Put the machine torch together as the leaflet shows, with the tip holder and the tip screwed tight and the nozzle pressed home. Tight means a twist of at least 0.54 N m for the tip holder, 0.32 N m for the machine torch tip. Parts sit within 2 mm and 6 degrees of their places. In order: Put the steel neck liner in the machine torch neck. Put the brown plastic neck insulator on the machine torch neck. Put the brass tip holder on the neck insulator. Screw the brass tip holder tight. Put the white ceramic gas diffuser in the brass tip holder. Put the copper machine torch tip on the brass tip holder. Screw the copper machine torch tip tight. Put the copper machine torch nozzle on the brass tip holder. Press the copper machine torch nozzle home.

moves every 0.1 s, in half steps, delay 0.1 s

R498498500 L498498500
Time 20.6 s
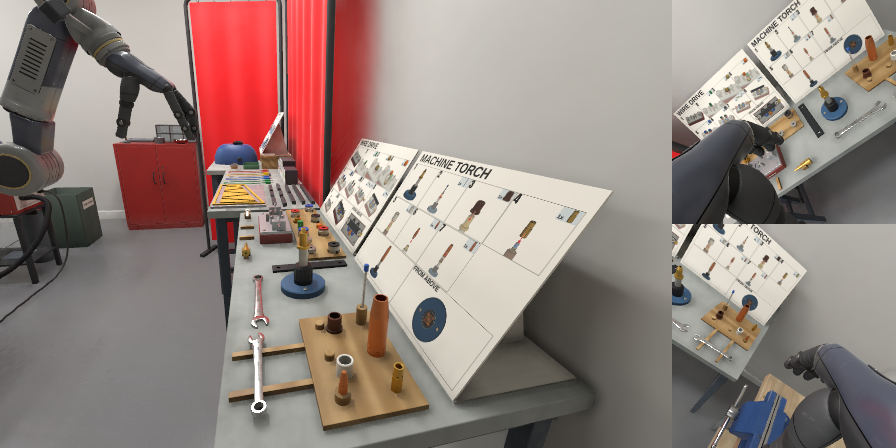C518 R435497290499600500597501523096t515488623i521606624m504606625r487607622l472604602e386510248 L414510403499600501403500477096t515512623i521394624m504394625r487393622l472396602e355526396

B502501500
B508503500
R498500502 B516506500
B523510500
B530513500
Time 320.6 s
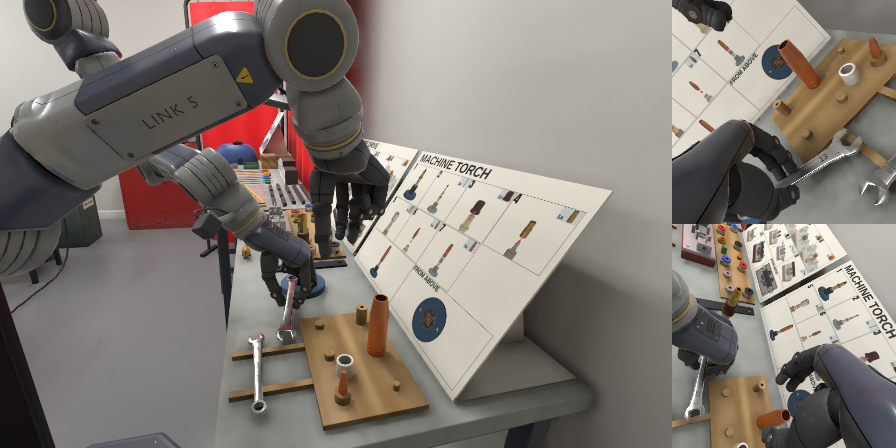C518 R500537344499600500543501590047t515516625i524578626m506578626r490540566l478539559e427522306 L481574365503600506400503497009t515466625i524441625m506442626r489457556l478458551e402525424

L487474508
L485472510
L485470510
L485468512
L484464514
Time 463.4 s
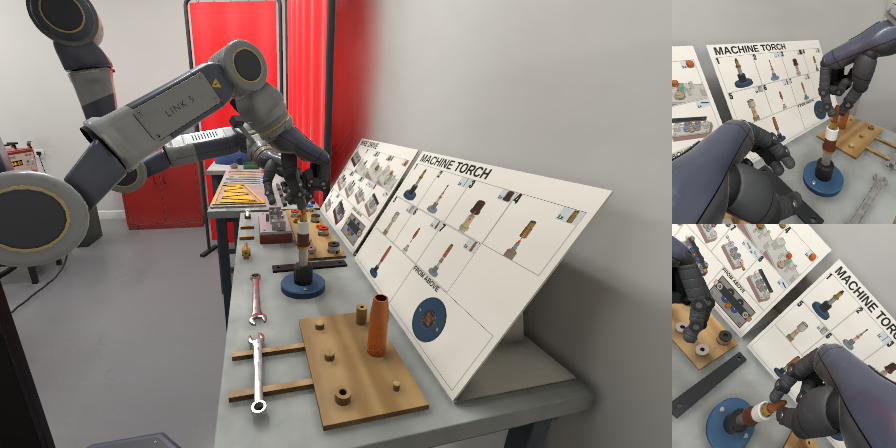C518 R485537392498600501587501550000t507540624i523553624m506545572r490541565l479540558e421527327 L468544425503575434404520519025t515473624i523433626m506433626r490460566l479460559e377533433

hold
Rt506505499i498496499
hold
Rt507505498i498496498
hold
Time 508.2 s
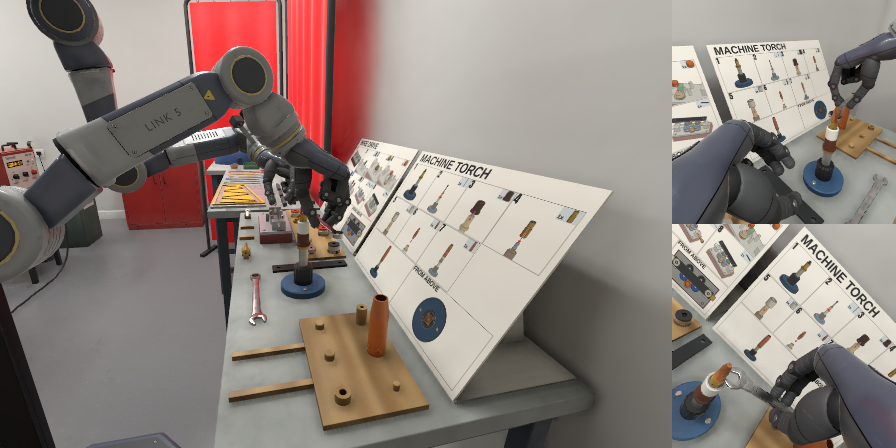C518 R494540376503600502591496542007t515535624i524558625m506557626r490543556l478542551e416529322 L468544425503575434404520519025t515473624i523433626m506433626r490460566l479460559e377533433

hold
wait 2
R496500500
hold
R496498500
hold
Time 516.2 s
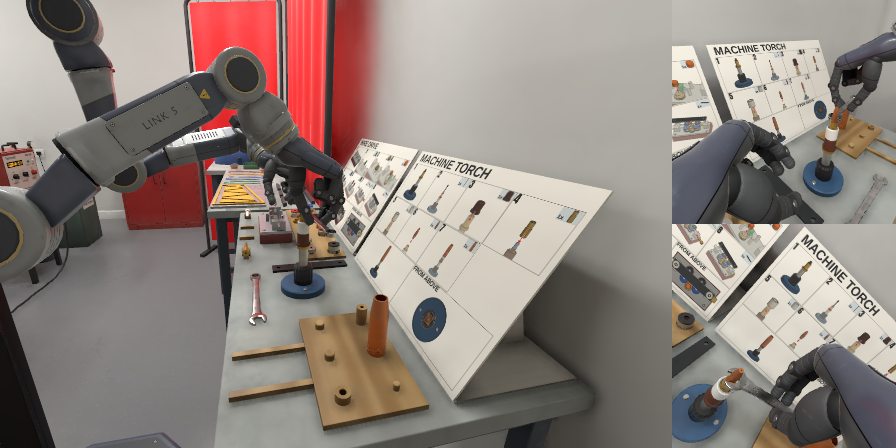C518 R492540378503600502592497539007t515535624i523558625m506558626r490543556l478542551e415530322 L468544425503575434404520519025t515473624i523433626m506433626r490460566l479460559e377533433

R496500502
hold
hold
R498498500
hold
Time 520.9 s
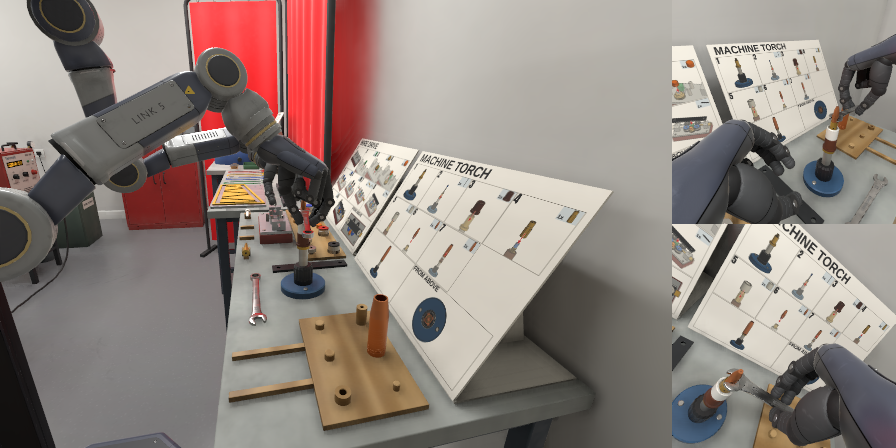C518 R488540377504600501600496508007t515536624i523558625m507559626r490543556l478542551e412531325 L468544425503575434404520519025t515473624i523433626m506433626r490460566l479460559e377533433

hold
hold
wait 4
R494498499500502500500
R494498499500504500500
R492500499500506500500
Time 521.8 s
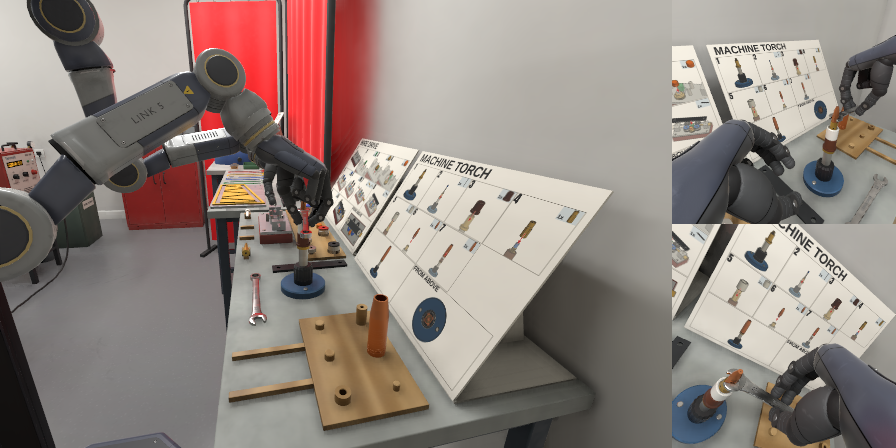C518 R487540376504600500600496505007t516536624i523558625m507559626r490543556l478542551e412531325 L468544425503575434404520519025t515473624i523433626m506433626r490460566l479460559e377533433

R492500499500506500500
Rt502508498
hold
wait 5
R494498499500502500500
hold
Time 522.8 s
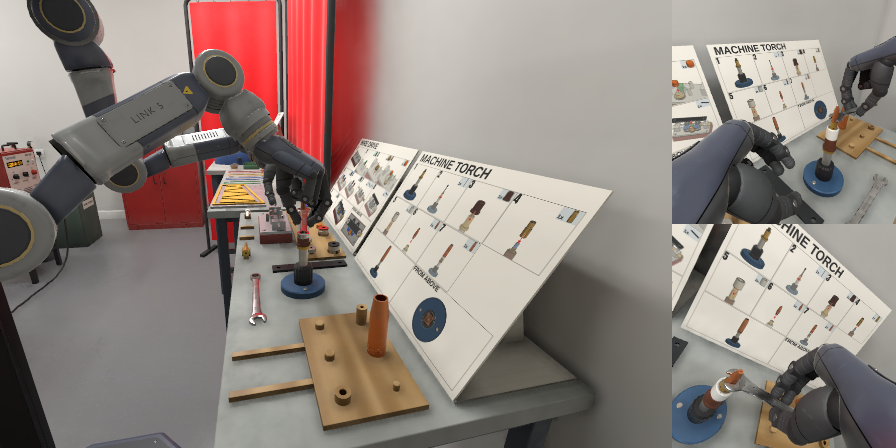C518 R487540376504600500600496502007t516536624i523558625m507559626r490543556l478542551e412531325 L468544425503575434404520519025t515473624i523433626m506433626r490460566l479460559e377533433

R494498499500504500500
R492500499
hold
hold
hold
hold
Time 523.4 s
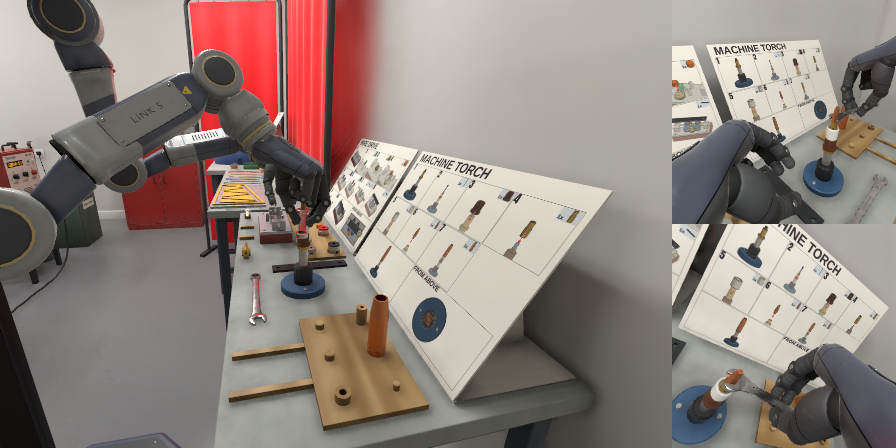C518 R486540377505600500600495500007t515536624i523558626m506559626r490543556l478542551e412531325 L468544425503575434404520519025t515473624i523433626m506433626r490460566l479460559e377533433

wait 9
Rt501507498m499491496
hold
hold
hold
R494498499500504502500
hold
R492500499500504500500
R492500499500504500500
hold
hold
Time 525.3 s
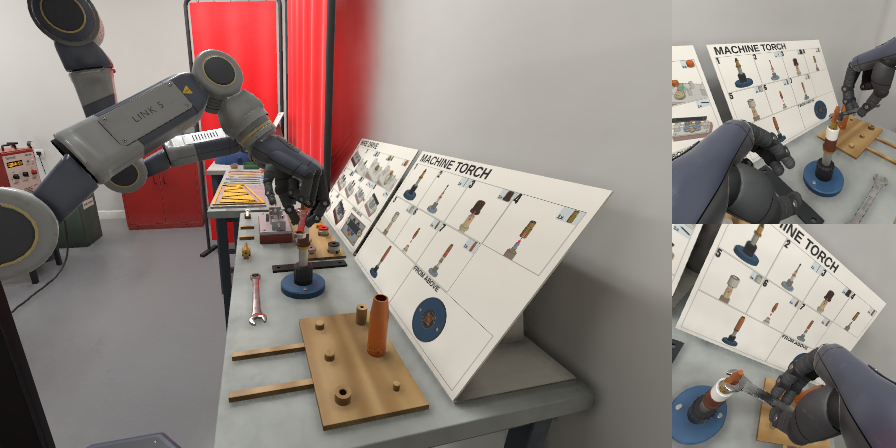C518 R486540376504600500600496497007t515536624i523558626m506559626r490543556l478542551e412531326 L468544425503575434404520519025t515473624i523433626m506433626r490460566l479460559e377533433

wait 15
R492498499500502500500
R492500499500504500500
R492500499500504500500
R492500499498504502500
hold
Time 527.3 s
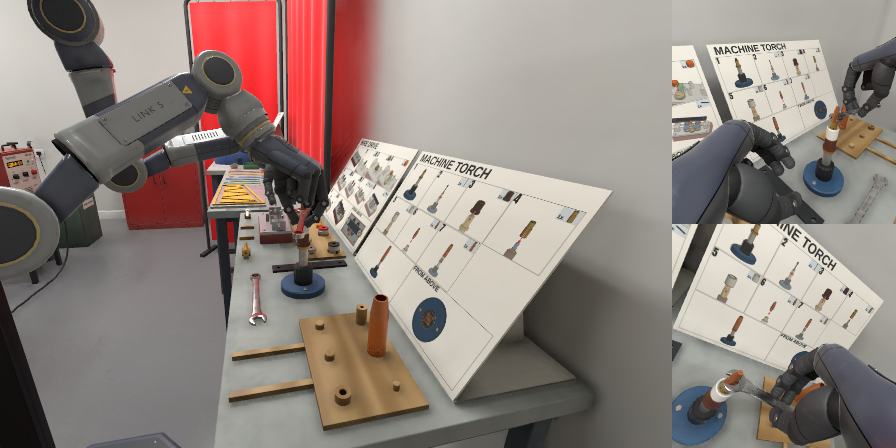C518 R486540376504600500600496495007t515536624i523558626m506559626r490543556l478542551e412531326 L468544425503575434404520519025t515473624i523433626m506433626r490460566l479460559e377533433

R494500499500502500500
hold
hold
hold
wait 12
R496498498500496500500
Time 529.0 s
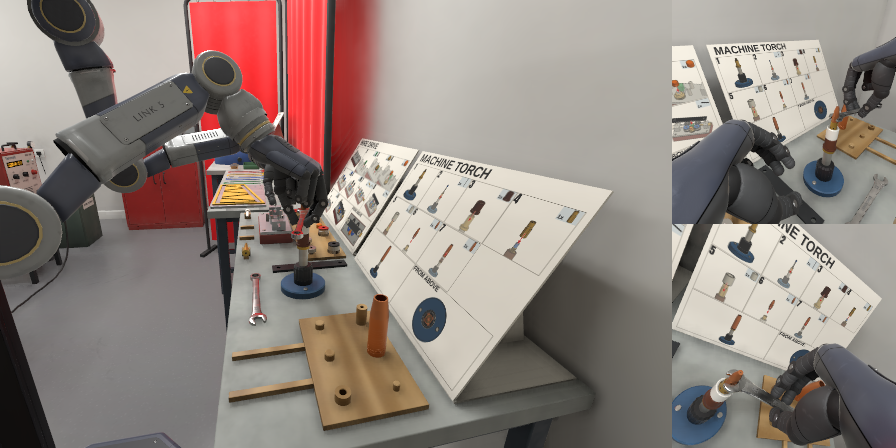C518 R486540376504600500600496493007t515536624i523558625m506559626r490543556l478542551e412531326 L468544425503575434404520519025t515473624i523433626m506433626r490460566l479460559e377533433

R498498500500492500500
R498498498500492500500
R500500498500492500500
R502500500500492502500
R502498500500492502500
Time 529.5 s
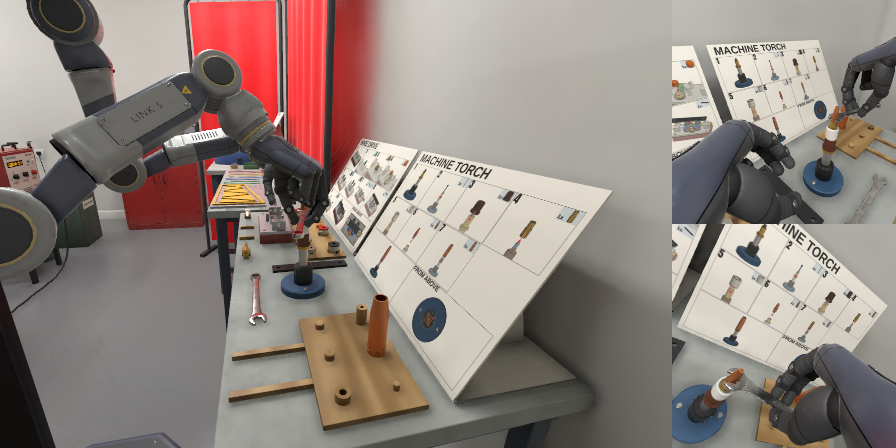C518 R486540376504600500600496499007t515536624i523558625m506558625r490543556l478542551e412531326 L468544425503575434404520519025t515473624i523433626m506433626r490460566l479460559e377533433

R500498498500494500500
hold
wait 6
R500498498
R500498498500498500500
R500498496
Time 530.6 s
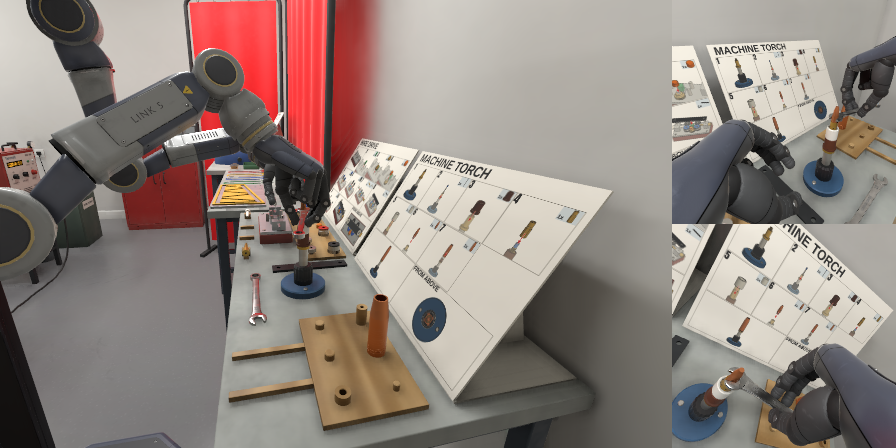C518 R486540376503600500600497503007t515535624i523557625m506557625r490543556l478542551e412531325 L468544425503575434404520519025t515473624i523433626m506433626r490460566l479460559e377533433

R499498494t501509497m500494497
R501500494
R501500492
R499498492
R499498492
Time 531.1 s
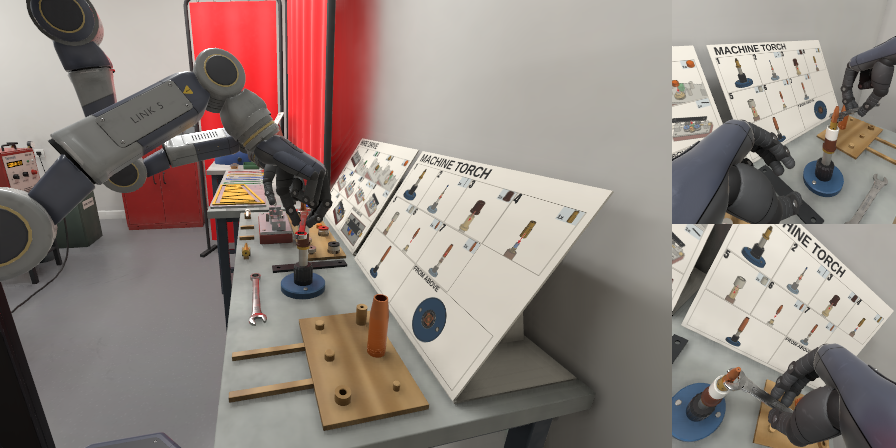C518 R487540375503600500600497504008t515535624i523557625m507557625r490543556l478542551e412531325 L468544425503575434404520519025t515473624i523433626m506433626r490460566l479460559e377533433

R499498492
R499498492
R501498492
R501500490
R501500490
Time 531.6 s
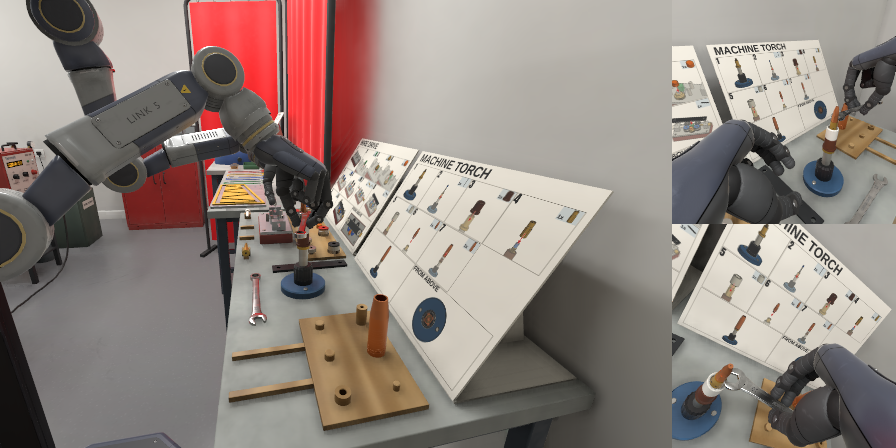C518 R487540374503600500600497504007t515535624i523557625m507557625r490543556l478542551e411531325 L468544425503575434404520519025t515473624i523433626m506433626r490460566l479460559e377533433

R499498492
hold
hold
hold
R500500496
R499500492m499495498
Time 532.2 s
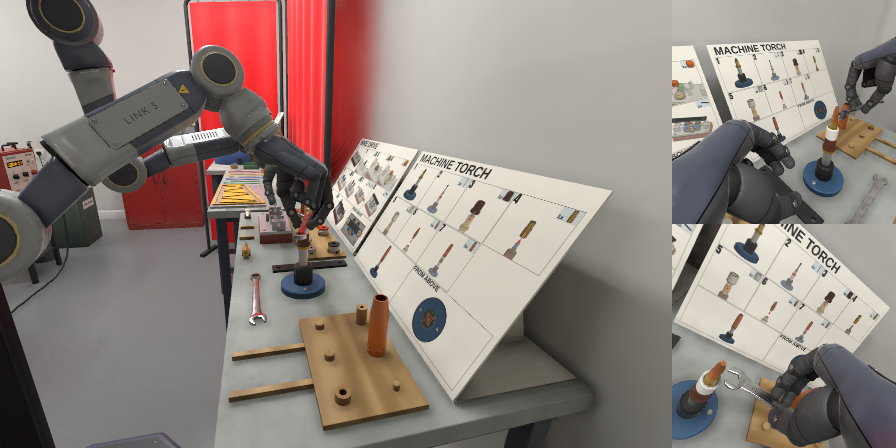C518 R488540372503600500600497504007t515535624i523557625m507557625r490543556l478542551e411531324 L468544425503575434404520519025t515473624i523433626m506433626r490460566l479460559e377533433

R498502484
R499502478
R499504472
R496508468500498498500
R494512466500496498500
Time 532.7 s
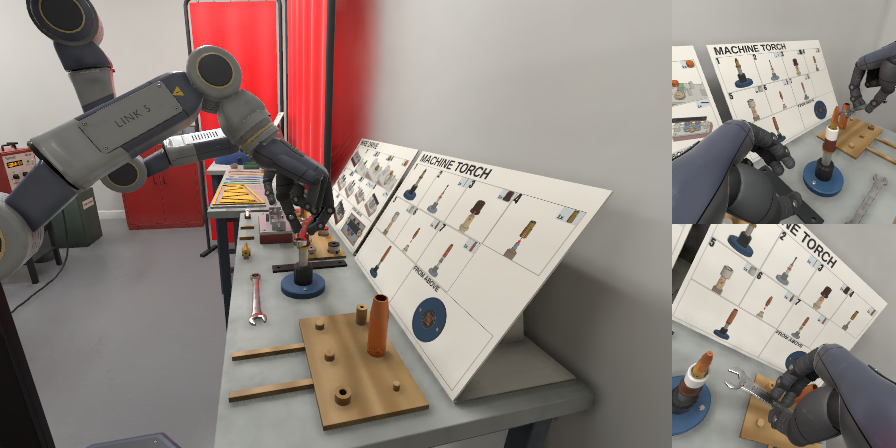C518 R488541368503600500600497504007t515535624i523557625m506557625r490543556l478542551e408532323 L468544425503575434404520519025t515473624i523433626m506433626r490460566l479460559e377533433

R490516465500496500500
R487520461500494500500
R485524459500494500500
R483526458500494500500
R479528458500492500500
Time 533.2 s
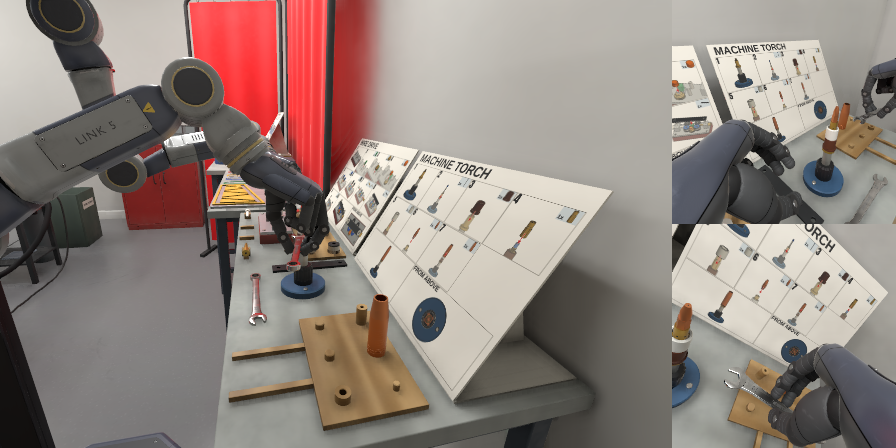C518 R486546357504600500600496508007t515535624i523557625m506557625r490543556l478542551e397534322 L468544425503575434404520519025t515473624i523433626m506433626r490460566l479460559e377533433

R479528456500492500500
R479526456500492500500t500510497m500496498
R479528458500492500500
R481530458500492500500
R481530460500492498500
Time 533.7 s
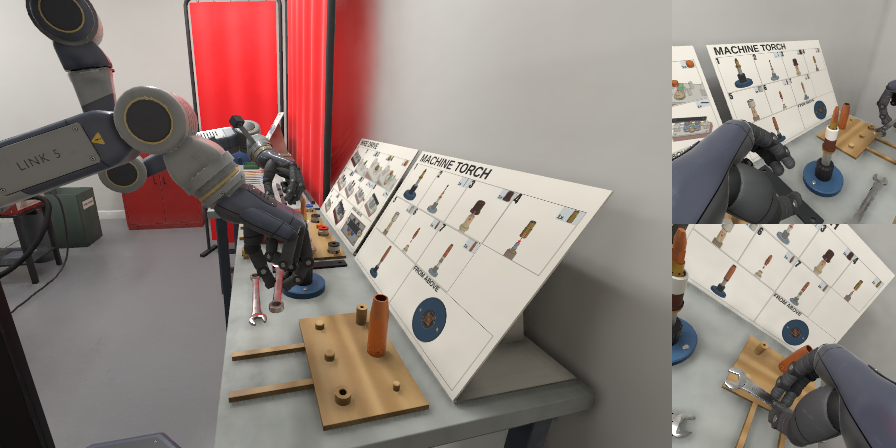C518 R481554346503600500599497516007t515535624i523557625m506557625r490543556l478542551e383534324 L468544425503575434404520519025t515473624i523433626m506433626r490460566l479460559e377533433

R481532462500494498500
R482536468500494500500
R485540474500494500500
R490542481500496500500
R493542489
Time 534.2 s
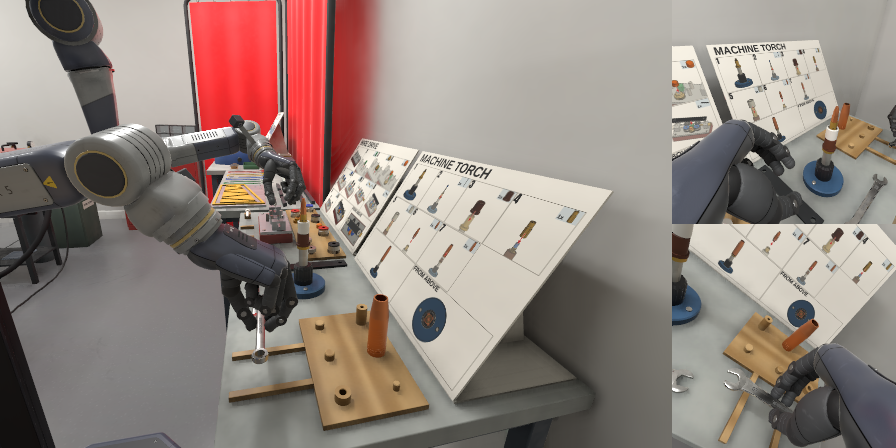C518 R476564336504600501597496522008t515535624i523557625m506557625r490543556l478542551e374532328 L468544425503575434404520519025t515473624i523433626m506433626r490460566l479460559e377533433

R495538493
R497532494
R498526496
R496522497
R496516498
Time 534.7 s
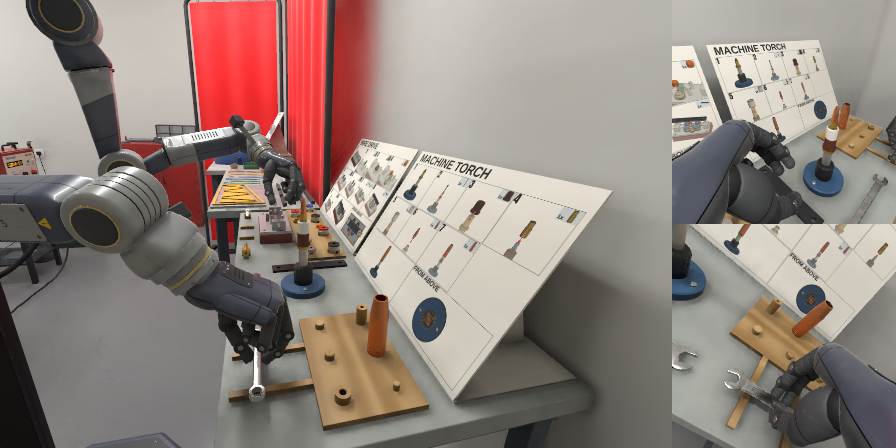C518 R476574334504600501597496523008t515535624i523557625m506557625r490543556l478542551e372532329 L468544425503575434404520519025t515473624i523433626m506433626r490460566l479460559e377533433

R498508498
hold
hold
hold
R498500500
R498502498
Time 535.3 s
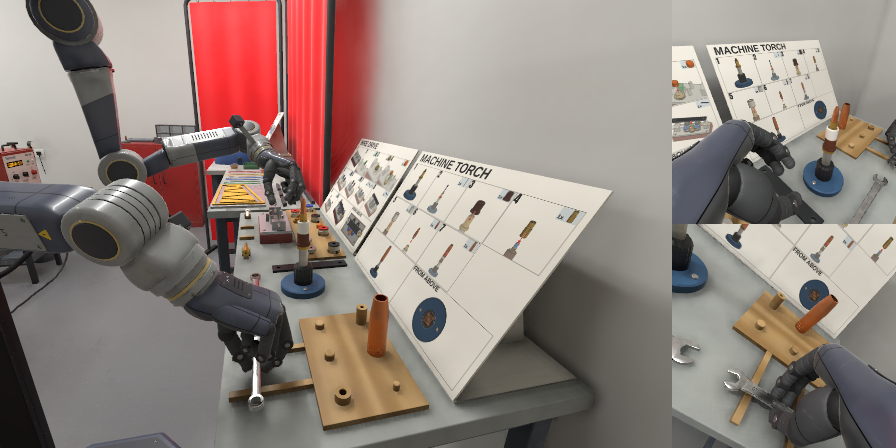C518 R475576334504600501597496523008t515535624i523557625m506557625r490543556l478542551e371531329 L468544425503575434404520519025t515473624i523433626m506433626r490460566l479460559e377533433

R498502498
R498502498
hold
R498502500
R500504500
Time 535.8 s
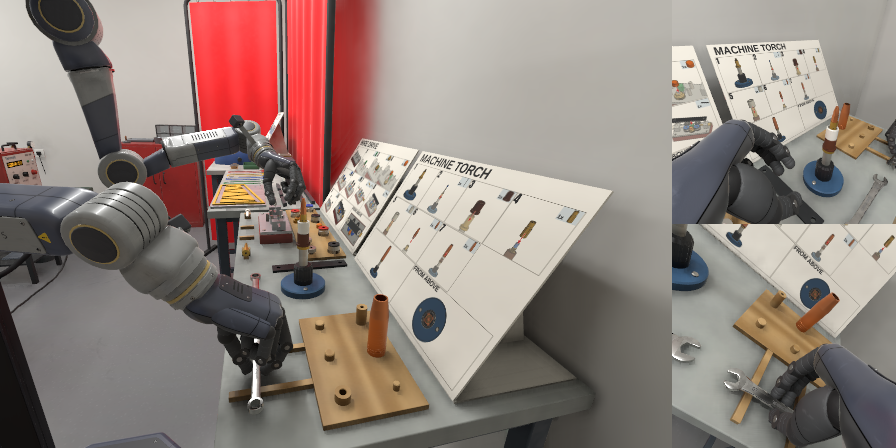C518 R475577334504600501597496523008t515535624i523557625m506557625r490543556l478542551e371531329 L468544425503575434404520519025t515473624i523433626m506433626r490460566l479460559e377533433

Rt500510497m500496499
R498502500
R498502500
R498504500
hold
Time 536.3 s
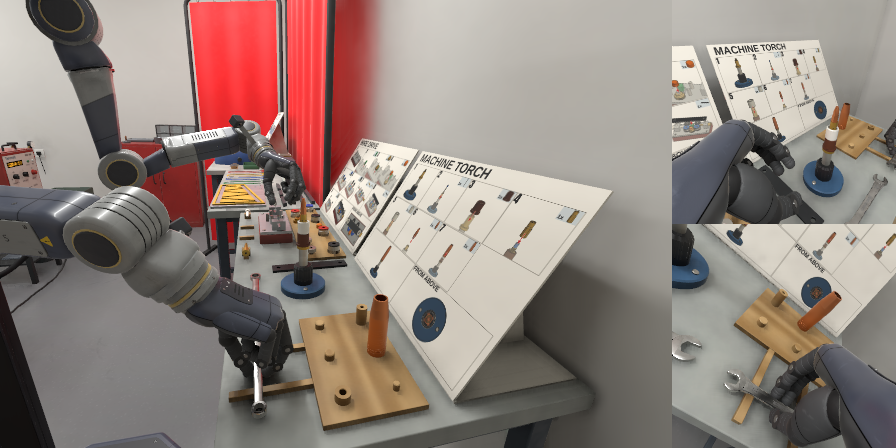C518 R476578334504600501597496523008t514535624i523557625m506558626r490543556l478542551e371531329 L468544425503575434404520519025t515473624i523433626m506433626r490460566l479460559e377533433

R498498500
hold
hold
R498500498
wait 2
Rt502508497
Rt501504499i500498499m500498499
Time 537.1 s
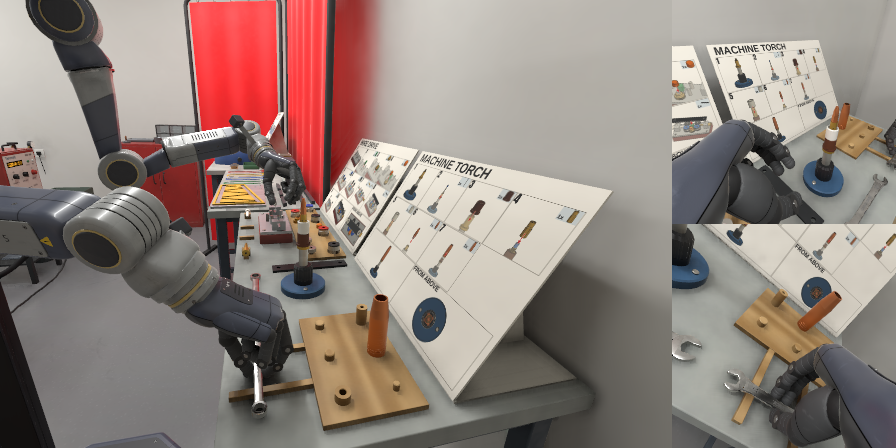C518 R476578334504600501597496523007t514535624i523557625m506558626r490543556l478542551e371531329 L468544425503575434404520519025t515473624i523433626m506433626r490460566l479460559e377533433

Rt500499500i500501500m500501500
Rt499498500i500502500m500502500
Rt500497500i500503500m500503500
Rt500496500i500504500m500504500
Rt500494500i500507500m500508500r500498502l500499502
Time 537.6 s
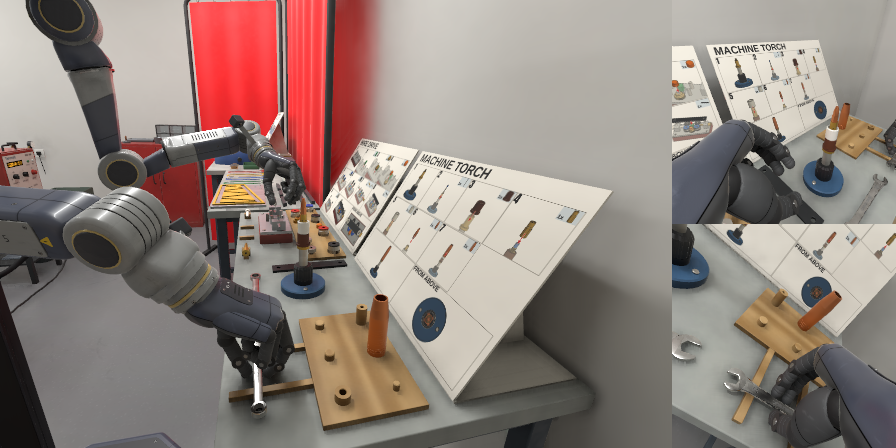C518 R476579334504600501597496523013t514532624i523560625m506560626r490543556l478542551e371531329 L468544425503575434404520519025t515473624i523433626m506433626r490460566l479460559e377533433

Rr500499504l500499503
Rt501496500m500503499r500497505l501497504
Rr500499506l501499505
Rt501499500l500500503
Rr500501503l500500503
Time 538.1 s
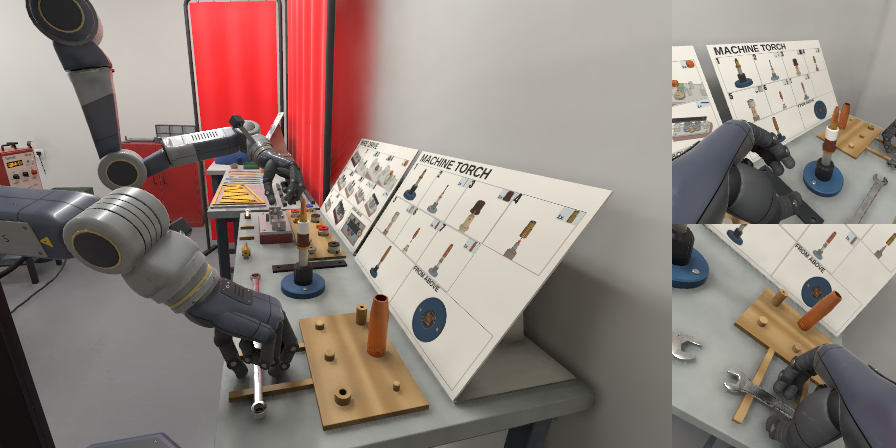C518 R476579334504600501597496523025t515526624i523566625m506567625r490540563l479539557e371531329 L468544425503575434404520519025t515473624i523433626m506433626r490460566l479460559e377533433

Rr500500502
Rr500500502
Rl500500501
Ri500501500m500501500
R498496500
R498492498t500499500i500502500m500502500
R498484498
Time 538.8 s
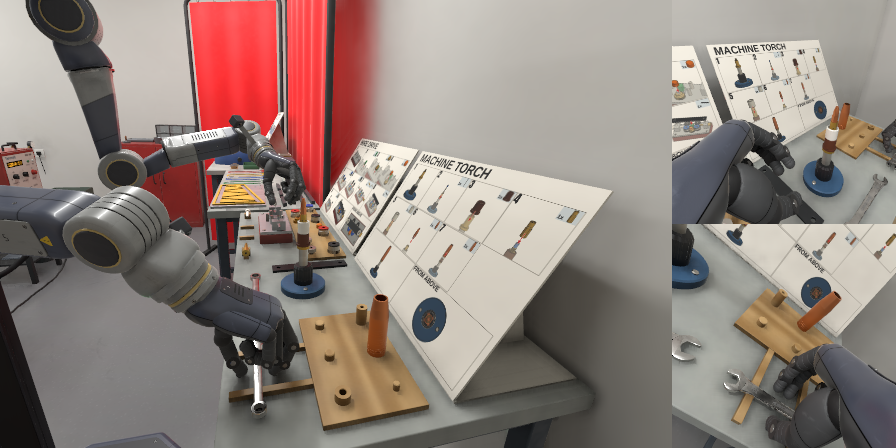C518 R476578334504600501597496523026t515526624i523567625m506567625r490540566l478539559e371531329 L468544425503575434404520519025t515473624i523433626m506433626r490460566l479460559e377533433

R500478498t500498500i500502500m500502500
R500470500
R498464500t500498500i500502500m500502500
R498458500500498500500
R500454500500496502500t500498500i500502500
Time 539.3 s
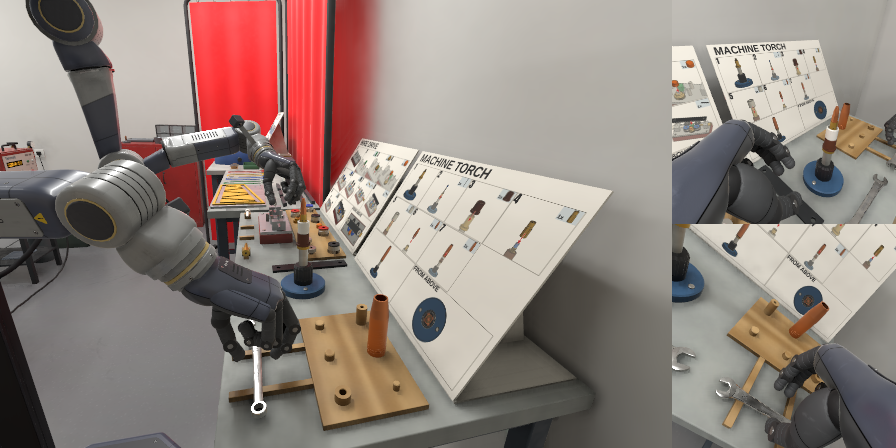C518 R476571334504600501597496523031t515524624i523570625m507570625r490541566l478539559e372532329 L468544425503575434404520519025t515473624i523433626m506433626r490460566l479460559e377533433

R510452503500494502500m500501500
R521450504500492500500t500498500m500502500
R531452506500490500500i500501500
R539454509500488502500t500498500i500501500
R544456511498488502500i500501500
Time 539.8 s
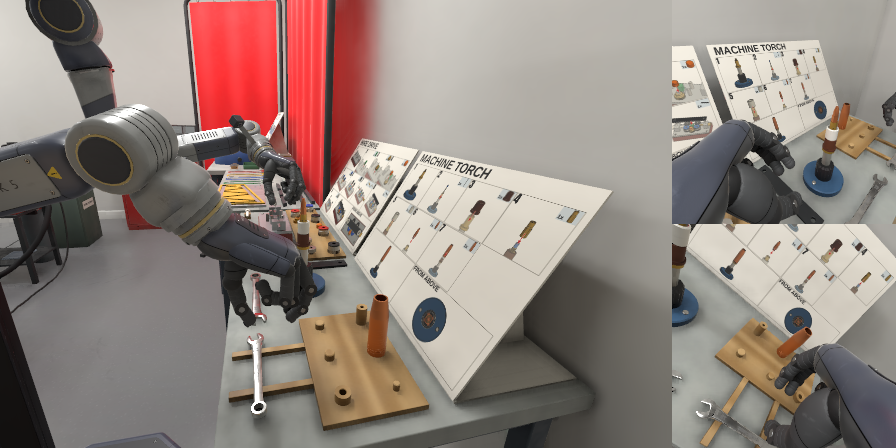C518 R481558335503600501595497530035t515522624i523572625m507572625r490541566l478539559e381533326 L468544425503575434404520519025t515473624i523433626m506433626r490460566l479460559e377533433

R546456511498488502500t500498500i500502500m500502500
R550460512500488502500
R552466514500490502500t500498500i500502500
R554476516500490502500
R558486515500488500500t500498500i500501500m500501500
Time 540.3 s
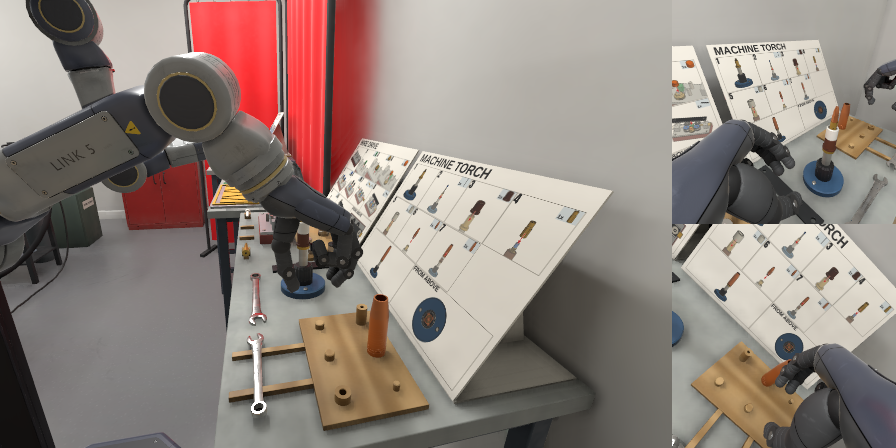C518 R494548338501600500592499540039t515520624i523574625m507574625r490541566l478539559e402533321 L468544425503575434404520519025t515473624i523433626m506433626r490460566l479460559e377533433

R558490515500488500500i500501500
R556492513500490500500t500498500i500502500m500502500
R552494512500492500500
R548496510500494500500t500498500i500502500m500502500
R537506510
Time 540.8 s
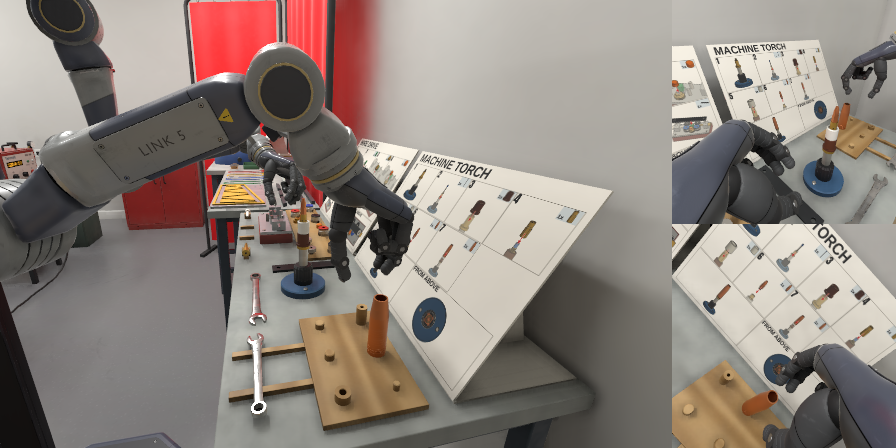C518 R509546343499600500587501549044t514517624i523576625m507576625r490541566l478539559e419528318 L468544425503575434404520519025t515473624i523433626m506433626r490460566l479460559e377533433

R525518505t501498500i500502500m500502500
R512524503500500498500i500501500
R504524502t500498500i500502500m500502500
R498520500i500501500
R496514498
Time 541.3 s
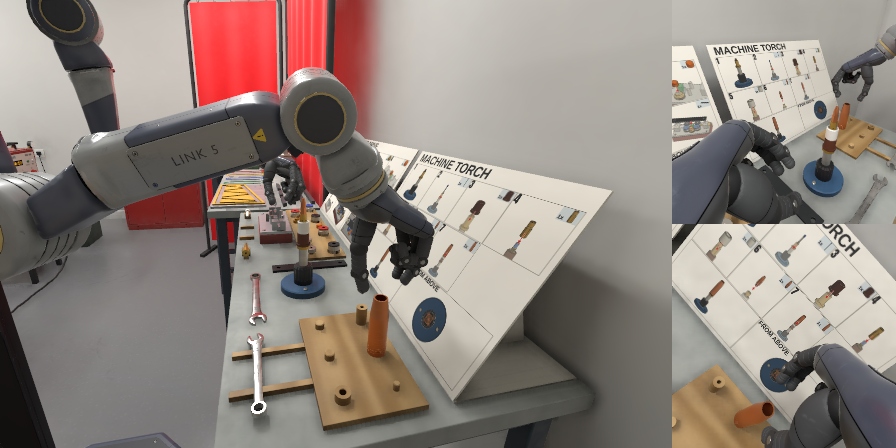C518 R516550344499600500587501550049t515515624i524579625m507579625r490541566l478539559e424526319 L468544425503575434404520519025t515473624i523433626m506433626r490460566l479460559e377533433

hold
hold
hold
R498502500t500501500i500499500m500499500
R498504500i501500500m499500500
R498510500t500506500i500497500m500498500r500500499l501500500
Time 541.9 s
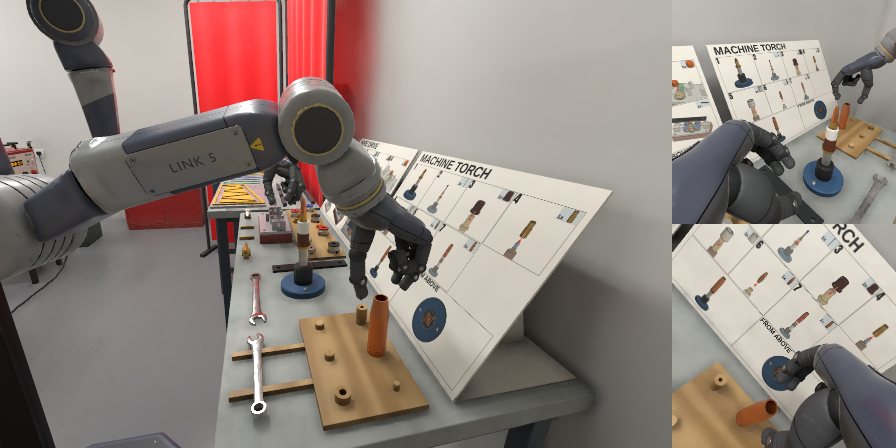C518 R516553344499600500587501550050t515514624i524579625m507579625r490541566l478539559e422526319 L468544425503575434404520519025t515473624i523433626m506433626r490460566l479460559e377533433

R498514500t500502500i500498500m500498500r500499500
R496518500t501507500i499496500m500496500r500500499
R496520500t500500501i500499500m500498500r500500501
R498522500t500504500i500497500m500498500r500500499
R498524500t500499500i500499500m500500501r500500501
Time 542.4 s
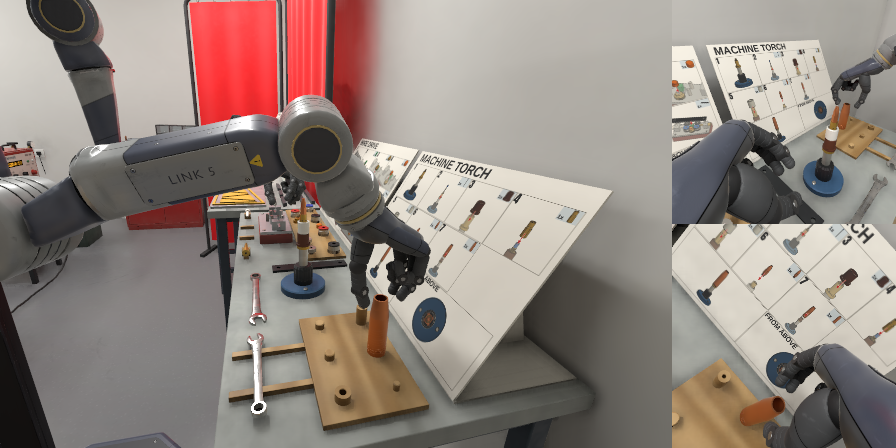C518 R516557344499600500587501550040t515520624i523575625m506576625r490540566l479539559e421527319 L468544425503575434404520519025t515473624i523433626m506433626r490460566l479460559e377533433

R498524500t500499500m500499500
R500520500t499500500
R500516502t500499500m500498500
R498514502t500501500m500499500
R496512500t501505500i500498500m500498500r500500499
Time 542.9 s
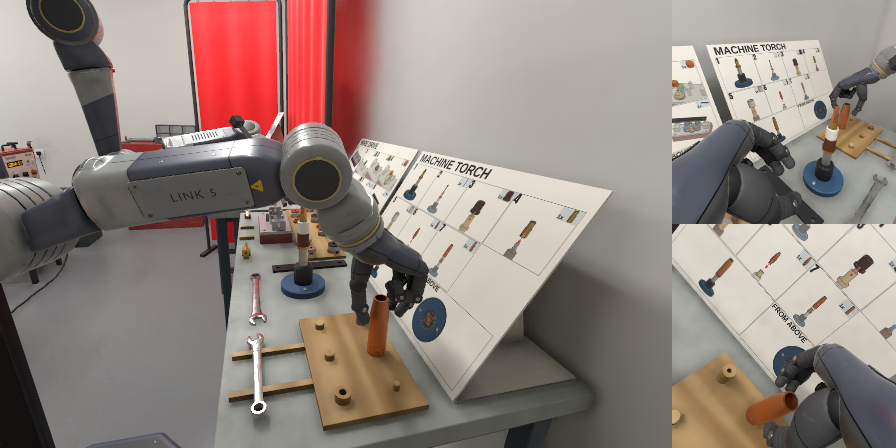C518 R516563344499600500587501550040t515520624i523574625m506575625r490540566l479539559e420527319 L468544425503575434404520519025t515473624i523433626m506433626r490460566l479460559e377533433

R496508500t500501500i501500500m500499500
Ri500499500
hold
hold
Rt500504500i500496500m500496500
Rt500505500i500495500m500495500
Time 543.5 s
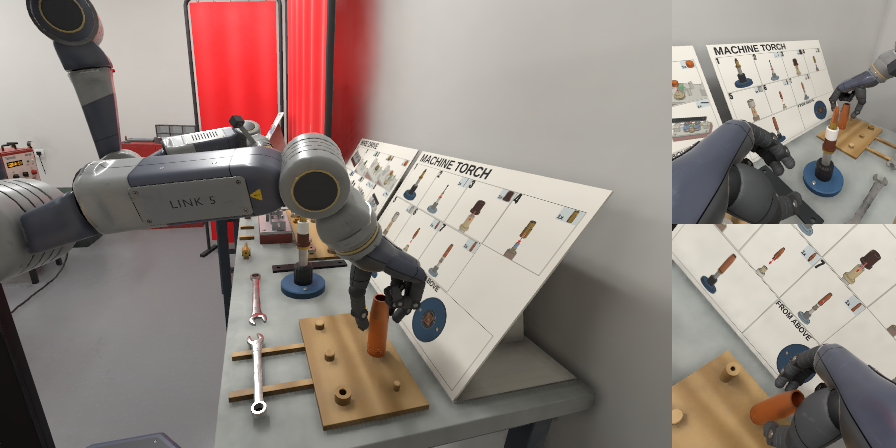C518 R516565345499600500587501550037t515521624i524573625m506573625r490540566l479539559e419528319 L468544425503575434404520519025t515473624i523433626m506433626r490460566l479460559e377533433

Ri500495500m500495500
Rt500504500i500495500m500495500
Rt500504500i500495500m500495500
Rt500504500i500495500m500495500
Rt500499500i500495500m500495500
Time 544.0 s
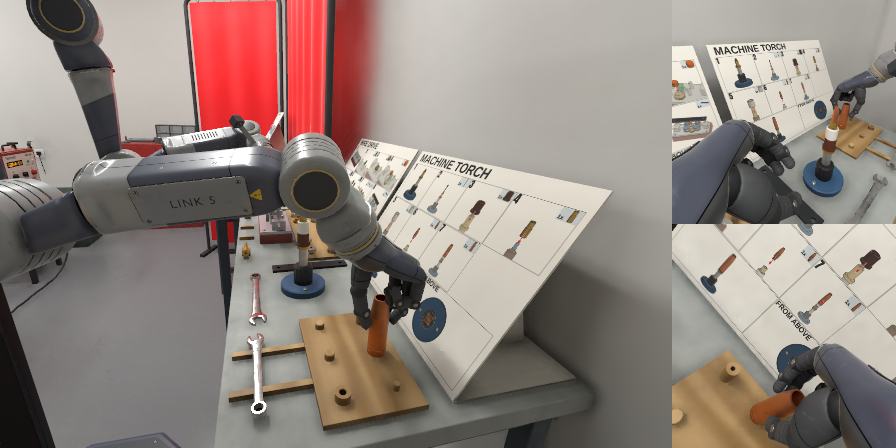C518 R516565345499600500587501550024t515527625i524565625m506565625r490540566l479539559e419528319 L468544425503575434404520519025t515473624i523433626m506433626r490460566l479460559e377533433

Ri500497500m500500499
Rt500506499i500499500m500498499
Rt501513497i500499499m500497498r500500497l500500498
Rt501511498m500497499
Rt500507499r500500497l501500497
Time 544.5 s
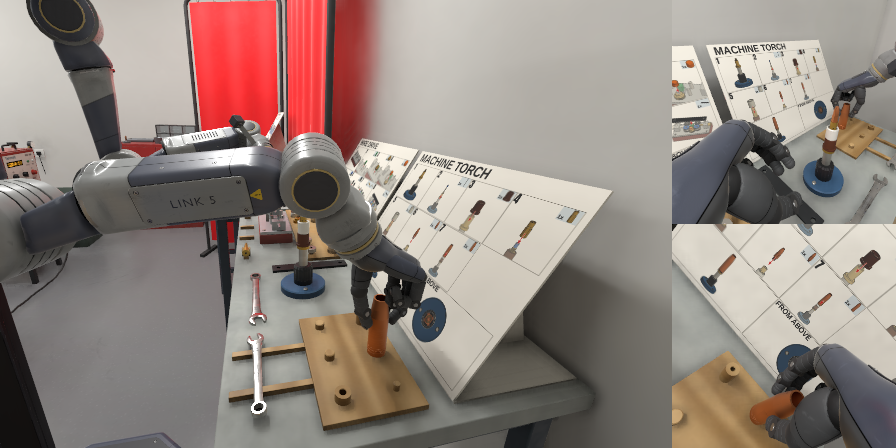C518 R516565345499600500587501550022t515527625i524563626m506564625r490540566l479539559e419528319 L468544425503575434404520519025t515473624i523433626m506433626r490460566l479460559e377533433

Rt500505499i499497499m500496499r500500497
Rr500500497l500500498
Rl500500498
Rt500508498m500495498r500501498l500501498
Rt501512497i499495499m499494498
Rr500501498l500501498
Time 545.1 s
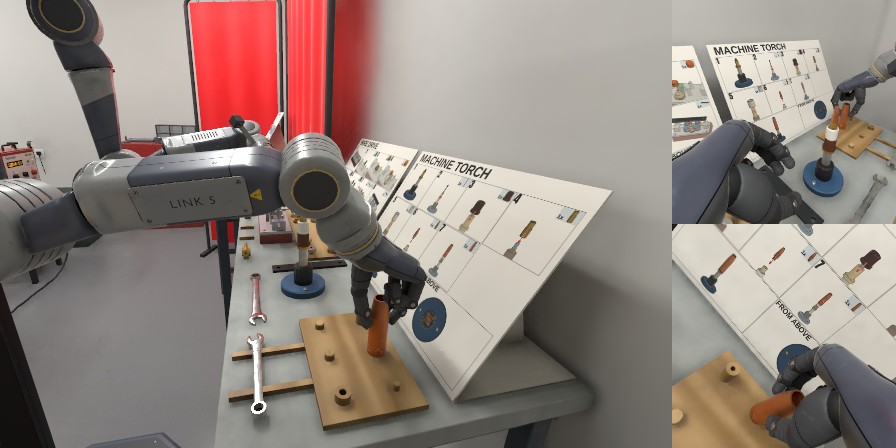C518 R516565345499600500587501550021t515528625i524563625m507564625r490540560l479539554e419528319 L468544425503575434404520519025t515473624i523433626m506433626r490460566l479460559e377533433

Rt501513497i499494499m500493498r499501498
Rr499501498l500501498
hold
hold
Rr500501499l500501499
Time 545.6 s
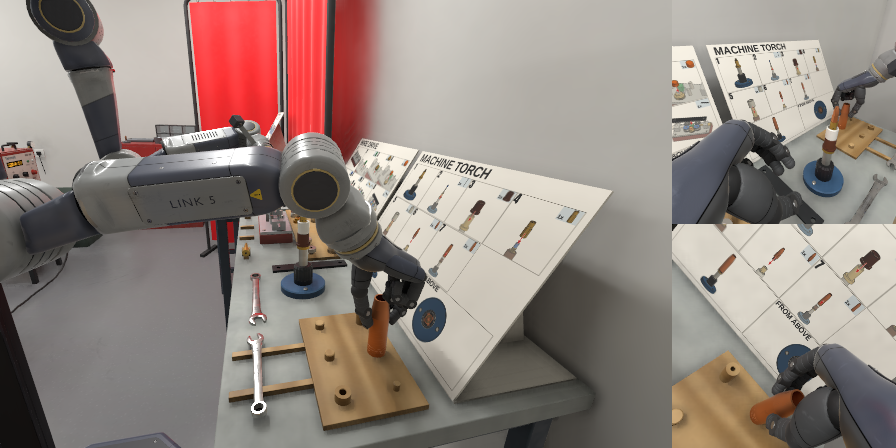C518 R516565345499600500587501550020t516528625i524562626m507564626r490542557l478542551e419528319 L468544425503575434404520519025t515473624i523433626m506433626r490460566l479460559e377533433

hold
R498496500
R498494498
R498492498
R498488498
R498486500
R498486500
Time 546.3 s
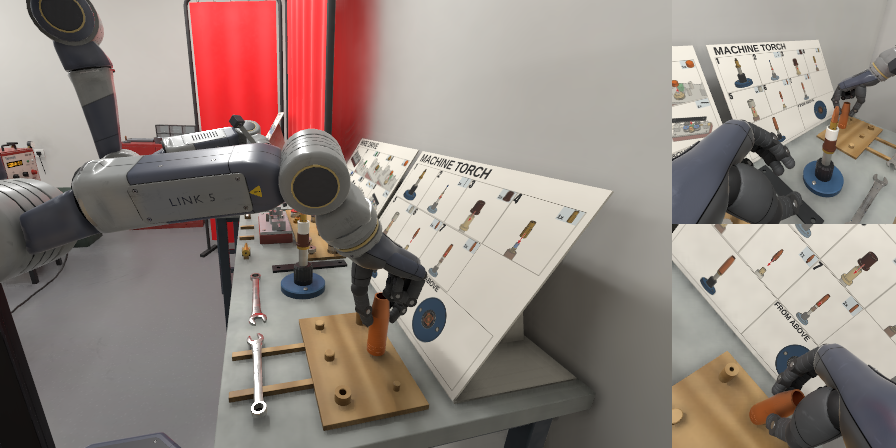C518 R516564344499600500587501550020t516529625i524562626m507564626r490542556l478542551e420528319 L468544425503575434404520519025t515473624i523433626m506433626r490460566l479460559e377533433

R496486500t500513496i499494498m499492497r500501499
R496488500t500515496i499493498
Rt501517495i499492497m499491496
Rm500490496
hold
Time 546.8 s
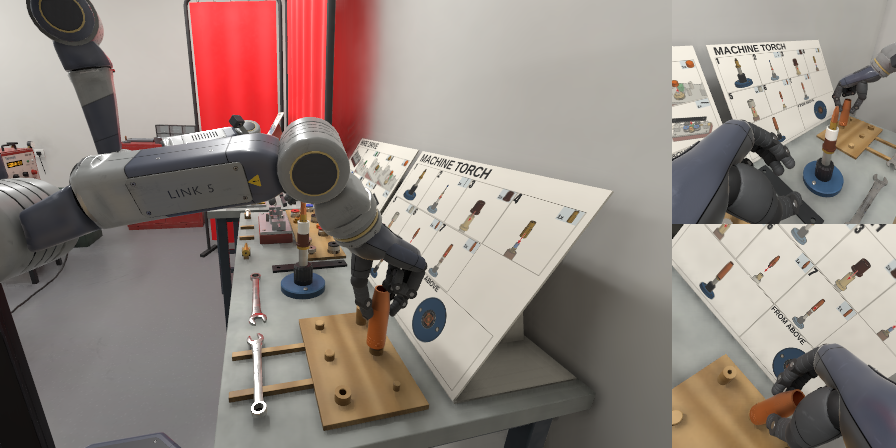C518 R516562344499600500587501550019t515529624i524562626m506564626r490543556l478542551e420528319 L468544425503575434404520519025t515473624i523433626m506433626r490460566l479460559e377533433

hold
R498496500
R498492500
R500484500
R500478500
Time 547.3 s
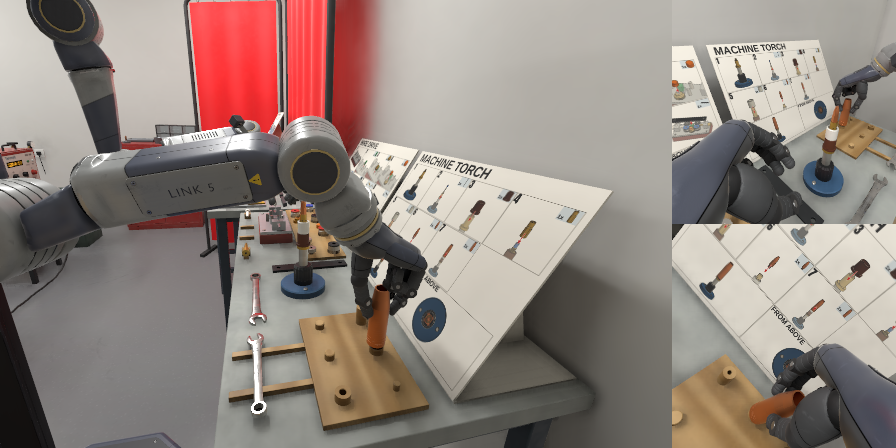C518 R516561344499600500587501550019t515529624i524561625m506564626r490543556l478542551e420527319 L468544425503575434404520519025t515473624i523433626m506433626r490460566l479460559e377533433

R498472500
R498466500
R498460500
R498454500
R494450503
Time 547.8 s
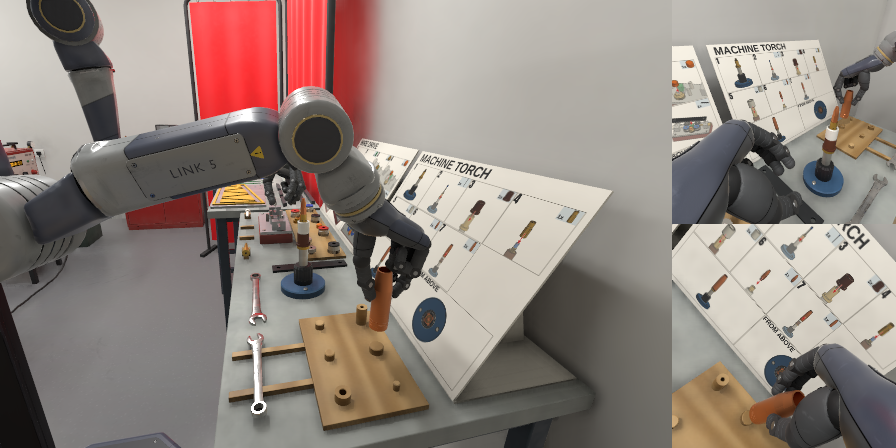C518 R516554345500600500587501550019t515529624i524561625m506564626r490543556l478542551e422526319 L468544425503575434404520519025t515473624i523433626m506433626r490460566l479460559e377533433

R493446505
R488446514
R485444524
R478448533e516492498
R472450538
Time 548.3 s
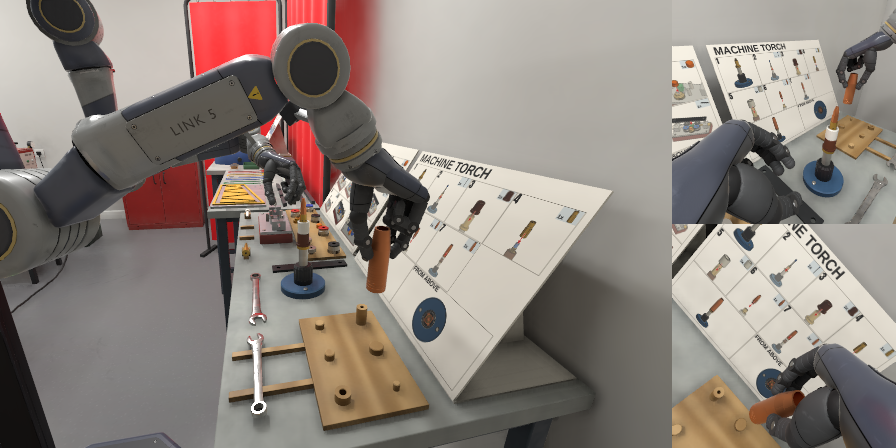C518 R514539347500600500587500550019t515529624i524561625m506564626r490543556l478542551e426524319 L468544425503575434404520519025t515473624i523433626m506433626r490460566l479460559e377533433

R470450538
R470450540
R470450540
R471448544
R469450546
